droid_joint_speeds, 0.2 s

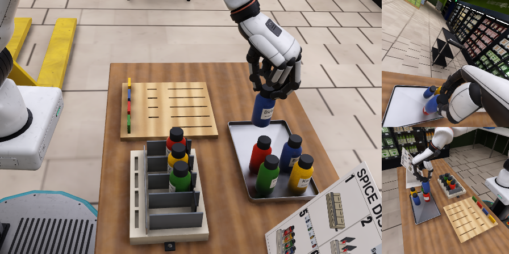R joints 1 21 82 -34 51 22, 765 -42 1098, 1 1 -100, 90 -43 0, 25, tips 21 41 176, 34 88 178, 8 87 178, -14 61 80, -31 59 72. Torso joints 505. Base. Camera 534 -839 1644, 5 76 -65, 100 -1 6

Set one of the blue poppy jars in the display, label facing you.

[-0.03, -0.02, 0.03, -0.58, 0.36, 0.80, 0.92, 0.000, 0.000, 0.000, 0.000, -0.005, -0.004, 0.000, 0.000, 0.000, 0.000, 0.000, 0.000, 0.000, 0.000, 0.000, 0.000, 0.000, 0.000, 0.00]
